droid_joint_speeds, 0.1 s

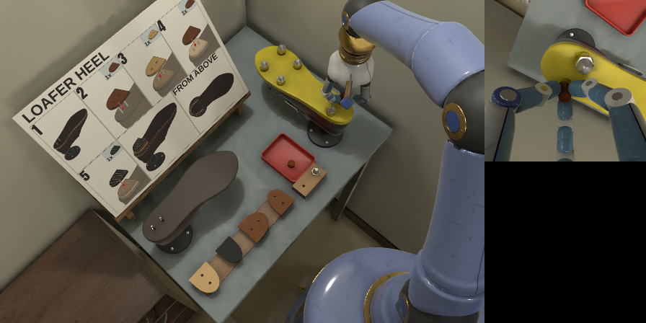R joints 46 25 12 100 -7 56 -32, 428 -272 159, -1 0 -100, 100 2 -1, 12, tips 0 -14 145, 12 6 146, -12 7 145. Torso joints 513. Base. Camera 207 227 1008, 30 -26 -92, -74 -68 -5

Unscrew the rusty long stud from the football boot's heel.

[0.01, 0.02, 0.01, -0.03, 0.01, 0.02, -0.07, 1.00, 0.000, 0.000, 0.000, 0.000, 0.000, 0.000, 0.000, 0.000, 0.000, 0.000, 0.000, 0.000, 0.00]
